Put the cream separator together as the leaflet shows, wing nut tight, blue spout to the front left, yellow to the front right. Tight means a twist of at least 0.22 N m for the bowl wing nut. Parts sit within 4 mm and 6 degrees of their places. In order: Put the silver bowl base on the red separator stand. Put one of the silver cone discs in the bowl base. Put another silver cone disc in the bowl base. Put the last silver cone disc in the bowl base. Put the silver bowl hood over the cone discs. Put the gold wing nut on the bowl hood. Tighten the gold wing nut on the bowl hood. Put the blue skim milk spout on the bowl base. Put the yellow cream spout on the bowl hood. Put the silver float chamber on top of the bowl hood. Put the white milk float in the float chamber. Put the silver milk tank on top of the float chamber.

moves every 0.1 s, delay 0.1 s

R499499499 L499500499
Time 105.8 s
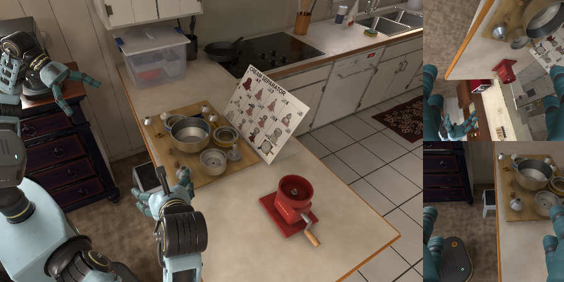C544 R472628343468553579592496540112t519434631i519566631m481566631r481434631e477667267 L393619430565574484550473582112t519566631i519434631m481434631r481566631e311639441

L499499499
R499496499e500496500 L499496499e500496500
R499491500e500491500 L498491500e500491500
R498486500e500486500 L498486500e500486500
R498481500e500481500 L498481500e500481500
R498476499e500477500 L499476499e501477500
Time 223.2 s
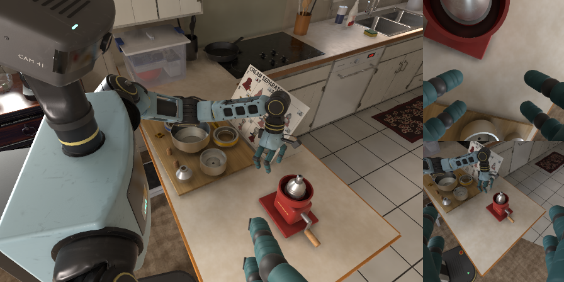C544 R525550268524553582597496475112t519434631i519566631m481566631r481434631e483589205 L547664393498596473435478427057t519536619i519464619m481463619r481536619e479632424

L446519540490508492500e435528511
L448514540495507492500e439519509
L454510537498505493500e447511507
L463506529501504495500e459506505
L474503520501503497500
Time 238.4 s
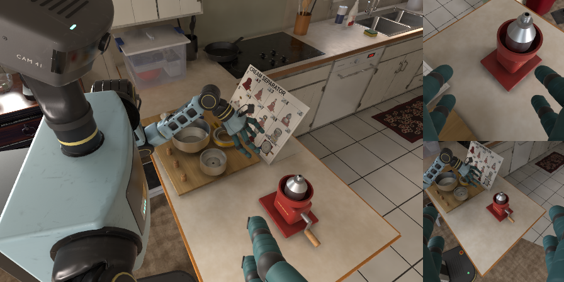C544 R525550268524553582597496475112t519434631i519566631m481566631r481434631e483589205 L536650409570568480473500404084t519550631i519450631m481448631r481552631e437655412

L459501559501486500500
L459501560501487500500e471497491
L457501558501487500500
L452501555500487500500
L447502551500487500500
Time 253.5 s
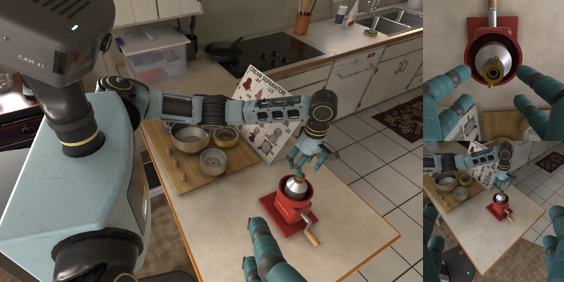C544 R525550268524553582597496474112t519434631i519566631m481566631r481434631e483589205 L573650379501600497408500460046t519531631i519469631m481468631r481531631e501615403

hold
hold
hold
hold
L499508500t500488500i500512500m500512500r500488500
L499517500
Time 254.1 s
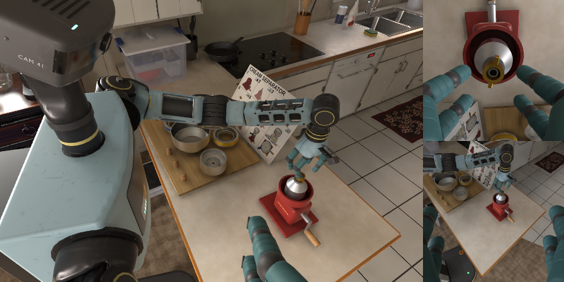C544 R525550268524553582597496475112t519434631i519566631m481566631r481434631e482589205 L573651379500600500408500462046t519531631i519469631m481468631r481531631e502615402

L499523501t500488500i500512500m500513500r500487500
L499524501500501500500t500493498i500511497m500511497r500489497
L499517501500508499500t500497500i500503500m500504500r500496500
L498509501500518500500i500501500m500501500
L498503501500535500500t500501501
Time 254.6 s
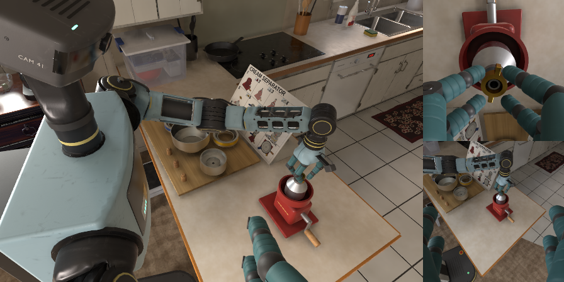C544 R525550268524553582597496475112t519434631i519566631m481566631r481434631e482589205 L573659379500600500407500464016t519516630i519484630m481484630r481516630e501618401

L498500501500550500500
L498500501499560500500
L498499501499564500500
L499499501500565500500
L499499501500566500500
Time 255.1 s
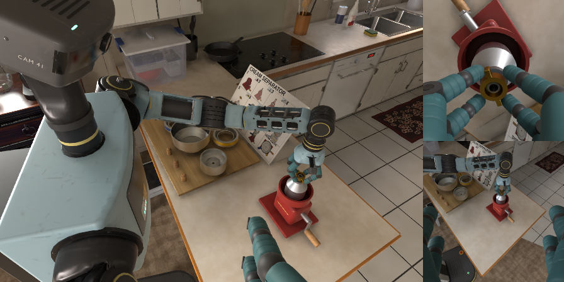C544 R525550268524553582597496475112t519434631i519566631m481566631r481434631e483589205 L573660379500600500405500530018t519517631i519483631m481483631r481517631e501617403

L499499501500566500500r500499499
L498499501500566500500
L498499501500566500500
L499499501500566500500
L499499501500566500500r500498499
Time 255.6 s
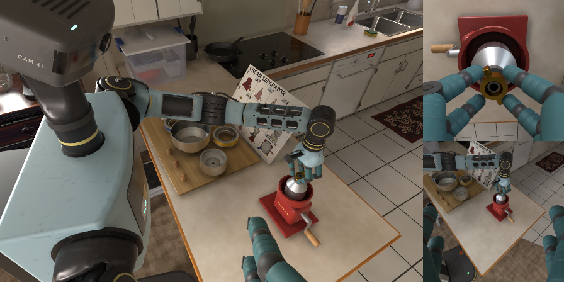C544 R525550268524553582597496475112t519434631i519566631m481566631r481434631e483589205 L573660379500600500469500595019t519517631i519482631m481483631r481518631e501614405

L498499501500566500500
L498499501500566500500i500501500r500497499
L498499501500566500500e503491503
L499499501500566500500i500502500
L498499501500566500500
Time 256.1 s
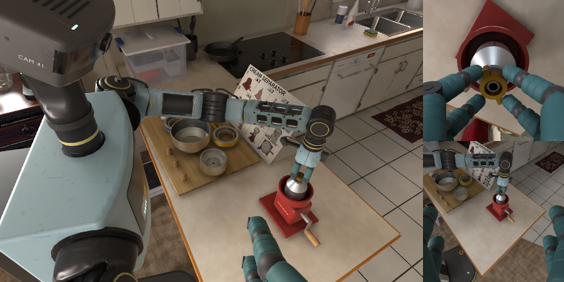C544 R525550268524553582597496475112t519434631i519566631m481566631r481434631e483589205 L573660379500600500560500580019t519517631i519482631m481483631r481518631e501612406

L498499500500566500500
L498500500500563500500i500503499
L498500501500545500500
L498499501500525500500
Lr500498500
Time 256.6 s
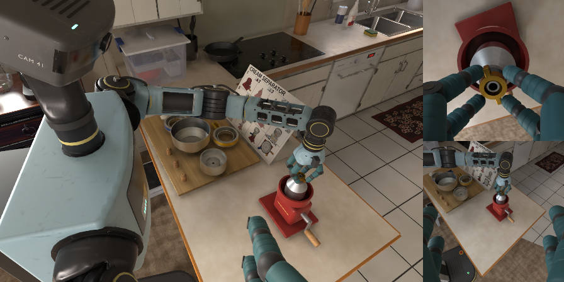C544 R525550268524553582597496475112t519434631i519566631m481566631r481434631e483589205 L573660379500600500600500504018t519517631i519483631m481483631r481517631e502610408

L499499501i500502499
hold
Lr500498500
hold
L498500501500496500500t500512500i500489499m500488500r500511500
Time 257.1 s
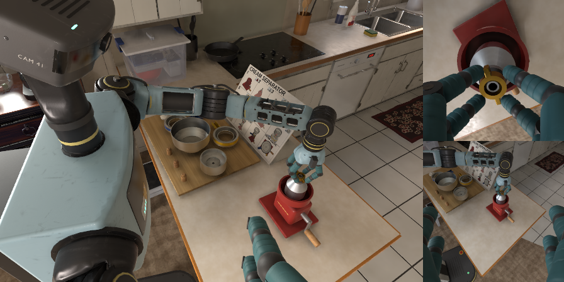C544 R525550268524553582597496475112t519434631i519566631m481566631r481434631e483589205 L573660379500600500600500496018t519517631i519483631m481483631r481516631e502609408

L498500501500488500500t500513500i500485499m500487500r500516500
L498500501499473500500r500514500
L498499501499454500500i500493501r500507500
L498499501500440500500i500499501
L498499501500432500500
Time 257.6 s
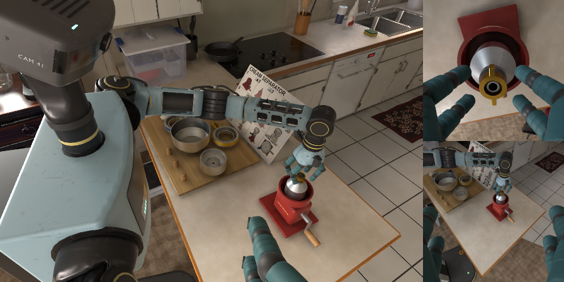C544 R525550268524553582597496475112t519434631i519566631m481566631r481434631e483589205 L573660379500600500595500530045t519530631i519469631m481471631r481530631e502610407

L498500500500429500500e501503496
L499500500500428500500
L499500501500428500500
L498499501500428500500
L498499501500428500500
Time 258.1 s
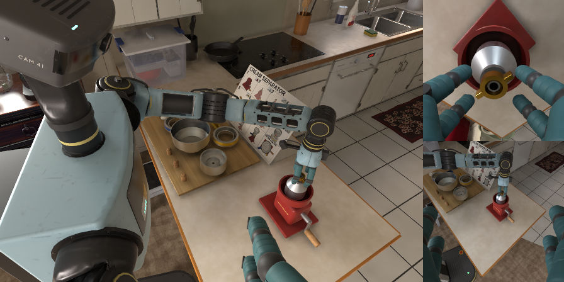C544 R525550268524553582597496475112t519434631i519566631m481566631r481434631e482589205 L573660379500600500514500599044t519530631i519470631m481470631r481530631e501613406

L498500501500428500500
L498500501500428500500
L498500501500428500500
L498500501500428500500
L499499501500428500500
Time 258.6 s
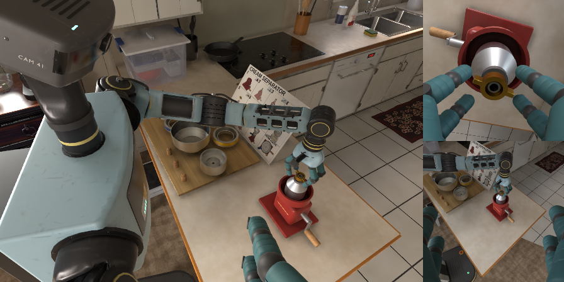C544 R525550268524553582597496475112t519434631i519566631m481566631r481434631e482589205 L573660379500600500428500570044t519530631i519470631m481470631r481530631e501615404

L498500501500428500500e500504494
L498499501500428499500
L498499501500428499500
L498499501500428500500
L498500501500428500500
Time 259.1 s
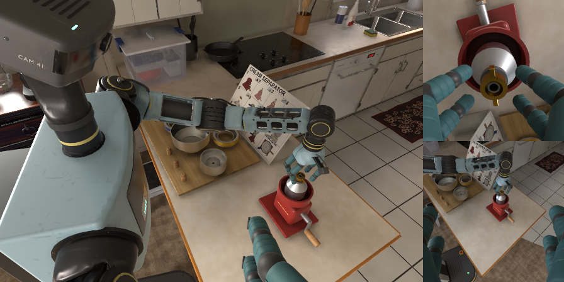C544 R525550268524553582597496475112t519434631i519566631m481566631r481434631e482589205 L573660379500600500404500473044t519530631i519470631m481470631r481530631e500618402

L499500500500428500500
L499500501500428500500
L498499501500428500500
L498499501501428500500e500503491
L498500501501428500500
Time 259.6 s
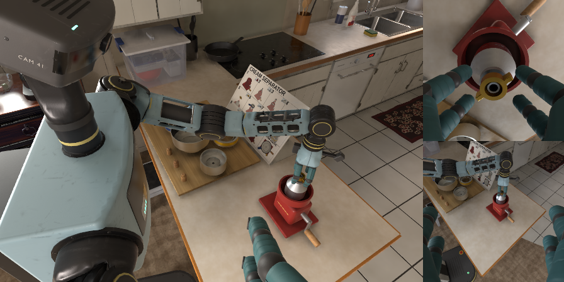C544 R525550268524553582597496475112t519434631i519566631m481566631r481434631e482589205 L573660379500600499485499401044t519530631i519470631m481470631r481530631e500621397

L498500501501440500500
L498500501500462500500
hold
hold
hold
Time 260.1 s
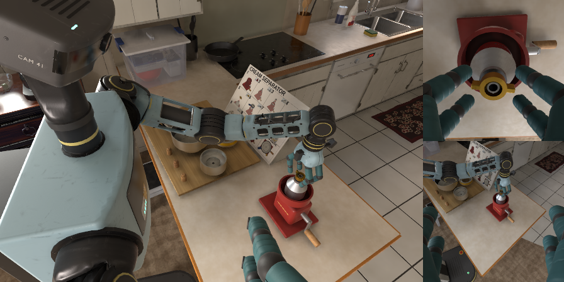C544 R525550268524553582597496475112t519434631i519566631m481566631r481434631e483589205 L573660379499600500538500407044t519530631i519470631m481470631r481530631e500622395

hold
L498500501500508499500t500494500i500506500m500506500r500494500
L498500501500519499500t500488500i500512500m500512500r500488500
L498500501500536500500t500488500i500512500m500512500r500488500
L499499501500551500500t500496499i500507499m500506499r500493499
L499499501500562500500t500487495i500520493m500519493r500480493
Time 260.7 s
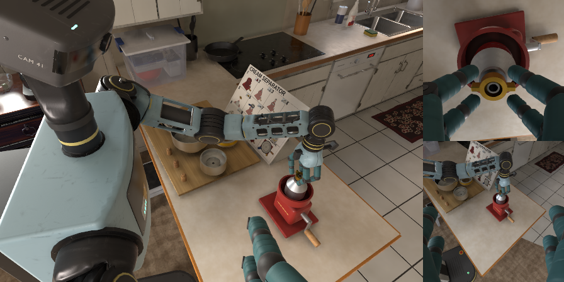C544 R525550268524553582597496475112t519434631i519566631m481566631r481434631e483589205 L573661379500600500520500402025t519520631i519479631m481479631r481522631e500622396

L499499501500566500500t500495498i500507498m500506498r500493498
L498499501500568500500t500489496i500515494m500515494r500485494
L498499501500568500500t500489496i500517492m500516493r500483492e502491510
L498499501499568500500t500493498i500512495m500511496r500488495
L498499500499568500500t500498501i500505499m500504500r500495499
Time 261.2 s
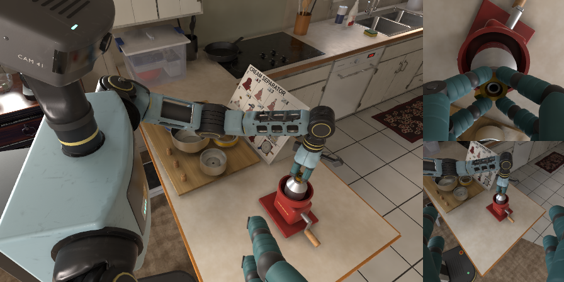C544 R525550268524553582597496475112t519434631i519566631m481566631r481434631e483589205 L573661379500600501427501432000t519508627i519494627m481494627r481507627e500619400

L498499500499567500500t499500501i500500501m500500501r500501501
L498500500500568500500t499502502i500498502m500498502r500503502
L498500501500568500500t499503501i500497501m500496502r500504502
L498500501500568500500t500504501i500496501m500495502r500505502
L499500501500568500500t500504502i500495502m500494502r500505502
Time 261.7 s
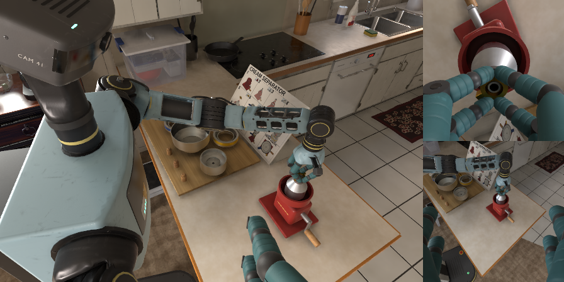C544 R525550268524553582597496475112t519434631i519566631m481566631r481434631e483589205 L573660379500600500401500513000t519508629i519493628m481493628r481508628e501617403

L499500501500568500500i500495502m500494502r500506502
L498500501500567500500t499504502i500495502m500493502
L498501501500567500500
L498501501500568500500t499504501m500494502r500503501
L499500501500568500500t500501501m500497502r500500501
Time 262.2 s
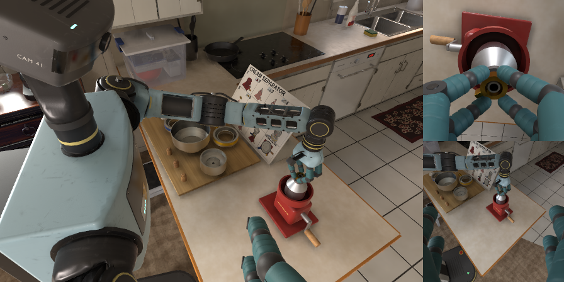C544 R525550268524553582597496475112t519434631i519566631m481566631r481434631e483589205 L573660379500600500464500593008t518512630i519487630m481489629r481514630e501614405

L499500501500568500500t500504500i500497500m500496501r500502500
L499500501500568500500
L499500501500568500500t500504500m500497501e502490503
L499499501500568500500r500501500
L498499501500568500500
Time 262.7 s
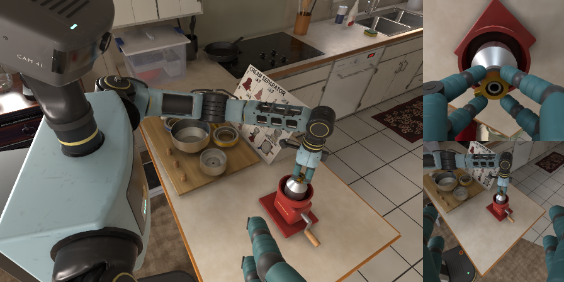C544 R525550268524553582597496475112t519434631i519566631m481566631r481434631e483589205 L573661379500600500550500587014t519514630i519485630m481485630r481515630e501612406

L498499501500568500500
L498499501500568500500
L499499501500564500500
L499499501500546499500
L499499501500525499500
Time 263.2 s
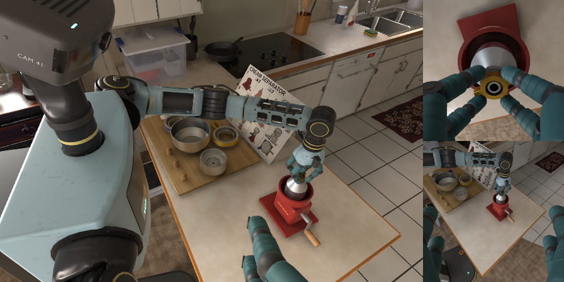C544 R525550268524553582597496475112t519434631i519566631m481566631r481434631e483589205 L573661379499600500600501508015t519515630i519484630m481485631r481516630e502609407

hold
hold
hold
hold
L498500501500492500500t500502501i500498501m500498500r500502501
L498500501500482500500t500507501i500493501m500493500r500507501
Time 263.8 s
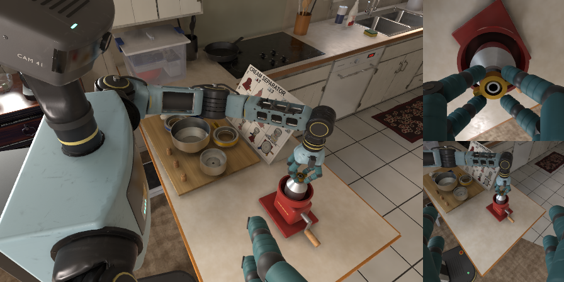C544 R525550268524553582597496475112t519434631i519566631m481566631r481434631e483589205 L573660379500600500599500486015t519516630i519484630m481484631r481516630e502609408

L498500501500464500500t500512501i500488501m500488501r500512501
L499500501500449500500t500512500i500487500m500487500r500513500
L498500500500439500500m500491500
L498500501500435500500
L498500501500433500500r500502500e500503497
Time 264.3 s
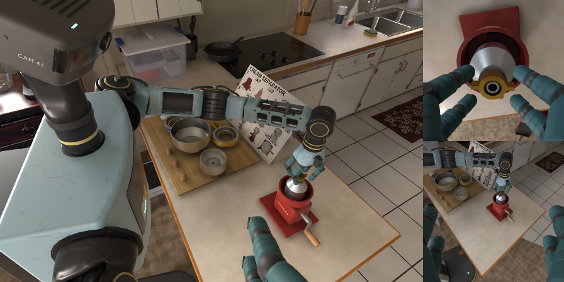C544 R525550268524553582597496475112t519434631i519566631m481566631r481434631e483589205 L573661379500600500593500537041t519529631i519472631m481472631r481528631e502611407

L499499501500433500500
L498499501500433500500
L498499500500433500500
L498500501500433500500
L498500501500432500500
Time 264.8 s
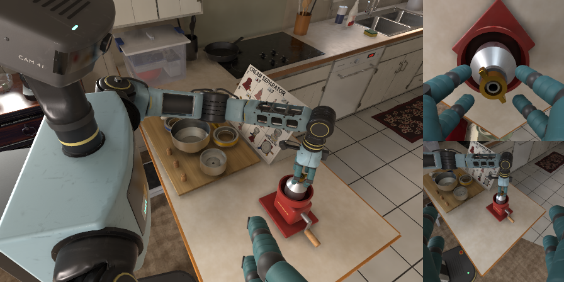C544 R525550268524553582597496475112t519434631i519566631m481566631r481434631e482589205 L573661379500600500513500599044t519530631i519470631m481470631r481530631e501613406

L499500501500432499500
L498499501500433499500
L498500501500433500500
L498499501500433500500
L498500501500433500500e500503495
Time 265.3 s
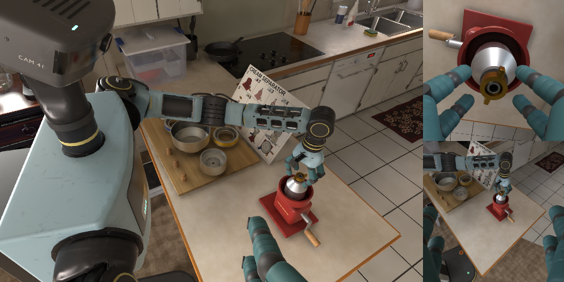C544 R525550268524553582597496475112t519434631i519566631m481566631r481434631e482589205 L573661379500600500425500566044t519530631i519470631m481470631r481530631e501616403

L498500501500433500500
L499499501500433499500
L499499501500433499500
L498499501500433499500
L498500501500432500500
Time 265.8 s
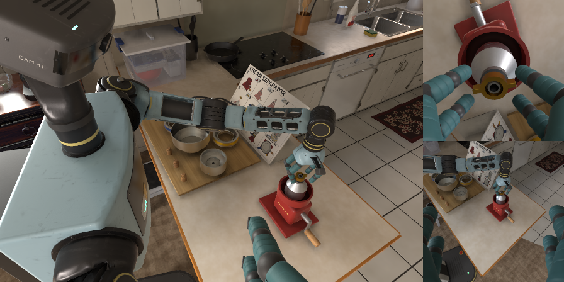C544 R525550268524553582597496475112t519434631i519566631m481566631r481434631e482589205 L573661379500600500401500485044t519530631i519470631m481470631r481530631e501618402

L498500500500432500500
L498500500500433500500
L498500501500433500500
L498499501500433500500e500503492
L498499501501433500500
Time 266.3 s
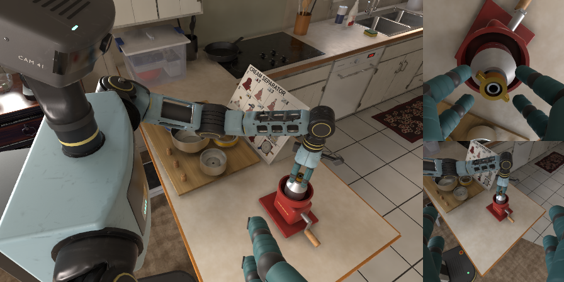C544 R525550268524553582597496475112t519434631i519566631m481566631r481434631e482589205 L573661379500600500457499410044t519530631i519470631m481470631r481530631e500620398

L498500501501436500500
L498500500501454499500
hold
L498499500500491500500
L499499501
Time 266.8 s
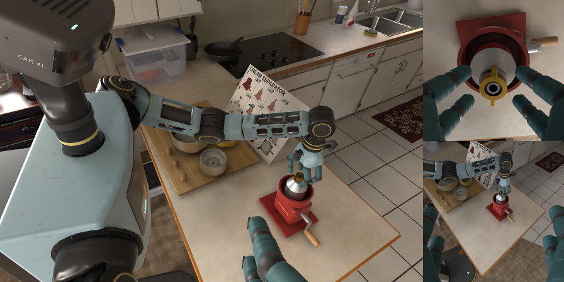C544 R525550268524553582597496475112t519434631i519566631m481566631r481434631e483589205 L573661379500600500532500405044t519530631i519470631m481470631r481530631e500622395

hold
hold
hold
L498500501500508499500t500488500i500512500m500512500r500488500
L498500501500519499500
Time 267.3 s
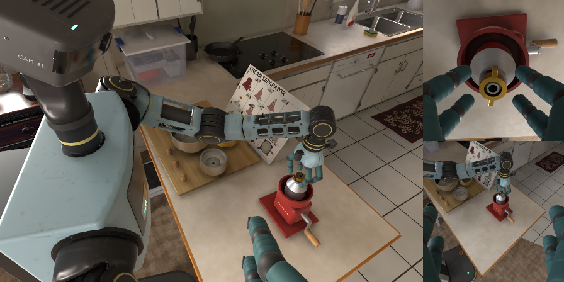C544 R525550268524553582597496475112t519434631i519566631m481566631r481434631e483589205 L573661379500600500534500406044t519530631i519470631m481470631r481530631e500622395

L498501501500536500500t500489500i500511500m500511500r500489500
L498500501500551500500t500493498i500511497m500512497r500488497
L498500501500562500500t500498500i500503500m500503500r500497500
L499499501500566500500
L499499501500567500500
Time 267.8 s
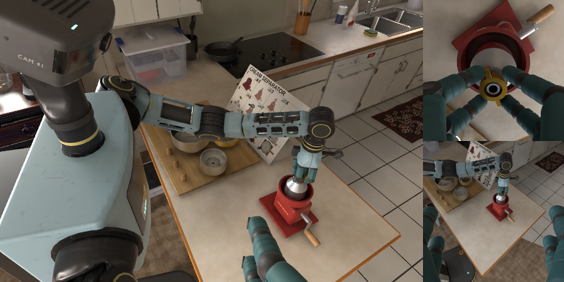C544 R525550268524553582597496475112t519434631i519566631m481566631r481434631e483589205 L573661379500600500473500404017t519516630i519483631m481485630r481516631e500621397

L499499501500568500500e503490510
L498499501499568500500m500499500
L498499501499568500500
L498500502499568500500i500502500
L498499501500568500500r500499499
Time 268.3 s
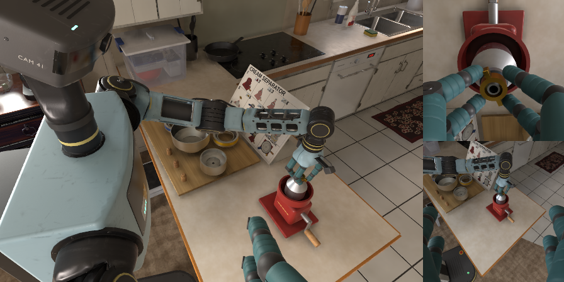C544 R525550268524553582597496475112t519434631i519566631m481566631r481434631e482589205 L573661379500600500405500468019t519517631i519482631m481483631r481518632e500618401

L499499501500568500500
L499499501500568500500i500502499
L499499501500567501500r500498499
L498499501500567500500i500502499
L498500501500568500500r500497499
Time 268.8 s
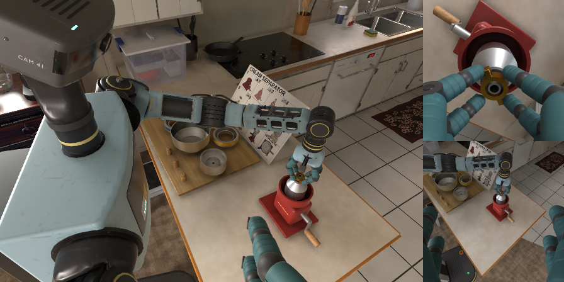C544 R525550268524553582597496475112t519434631i519566631m481566631r481434631e482589205 L573661379500600500421500561018t519517631i519483631m481483631r481519631e501616404

L498500501500568500500
L499499501500568500500r500497500
L499499501500568500500
L498499501500568500500r500497500
L498499501500568500500
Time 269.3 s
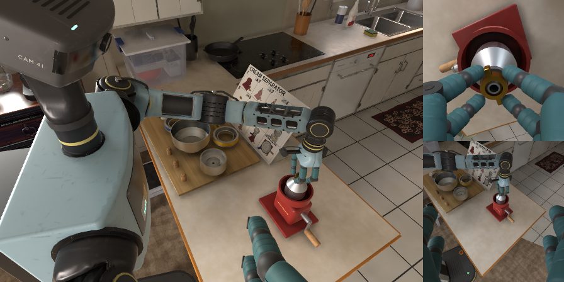C544 R525550268524553582597496475112t519434631i519566631m481566631r481434631e482589205 L573661379500600500516500599018t519517631i519483631m481483631r481517631e501613406

L498499501500568500500r500497499e502491503
L499499501500568500500
L498499501500568500500
L498499501500568500500
L498499501500568500500
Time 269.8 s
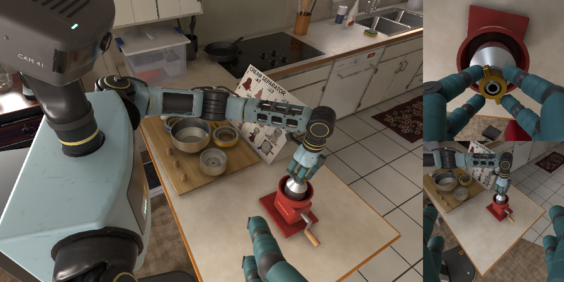C544 R525550268524553582597496474112t519434631i519566631m481566631r481434631e483589205 L573661379500600500587500550018t519517631i519483631m481483631r481516631e502611407

L498499501500564500500r500499499
L498499501500546500500
hold
hold
Lr500499500
